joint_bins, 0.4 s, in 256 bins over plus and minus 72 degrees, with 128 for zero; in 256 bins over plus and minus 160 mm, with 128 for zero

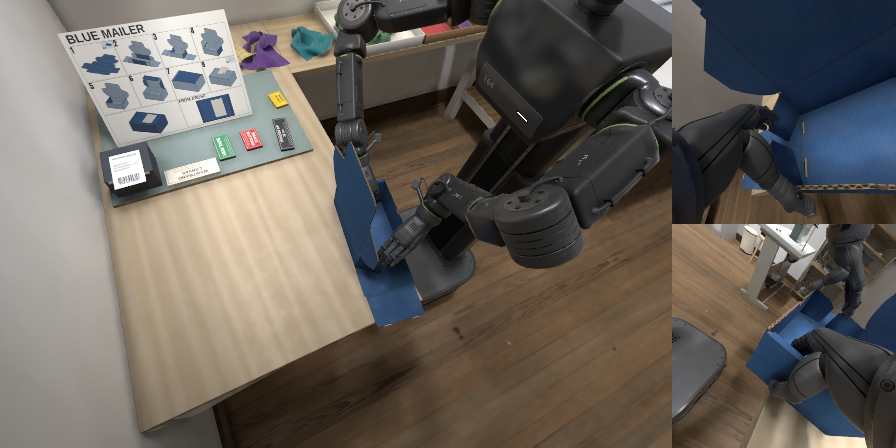R joints 65 40 -109 99 97 -32 -42, 370 -66 806, -14 -1 -99, 1 100 -1, 23, tips 14 23 103, 17 59 105, 3 59 104, -10 60 102, -24 56 92. L joints 90 18 -144 123 25 -81 149, 397 122 846, 8 2 -100, -96 -28 -8, 81, tips 12 21 97, 17 -100 98, 3 -100 99, -10 -100 96, -24 -97 79. Torso joints 791. Base. Camera 752 354 1597, -28 -41 -87, -90 42 9

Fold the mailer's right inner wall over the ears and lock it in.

124 129 130 126 132 129 121 26 128 128 128 128 127 128 128 127 128 128 128 128 128 128 128 128 128 128 128 128 128 128 255 130 128 128 128 128 128 128 128 128 128 128 128 128 128 128 128 128 128 128
